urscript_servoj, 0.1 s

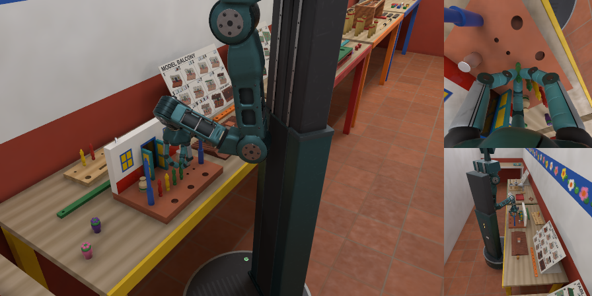R joints 34 -16 131 -43 -108 -108, 196 -166 92, -1 0 -100, 54 84 0, 7, tips 0 -11 152, 11 6 152, -11 6 152. Torso joints 710. Base. Camera 424 821 774, -30 -79 -53, -94 35 0
servoj([0.6012, -0.2852, 2.2814, -0.7445, -1.8847, -1.8822])
rq_move(242)
set_thumb([0.000, -0.011, 0.152])
set_index([0.011, 0.006, 0.152])
set_middle([-0.011, 0.006, 0.152])
set_torso([0.710])
set_base([0.000, 0.000, 0.0000])

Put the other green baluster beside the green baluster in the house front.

servoj([0.6011, -0.2878, 2.2713, -0.7419, -1.8755, -1.8736])
rq_move(255)
set_thumb([0.000, -0.001, 0.147])
set_index([-0.001, 0.000, 0.145])
set_middle([0.003, -0.001, 0.143])
set_base([0.000, 0.000, -0.0001])
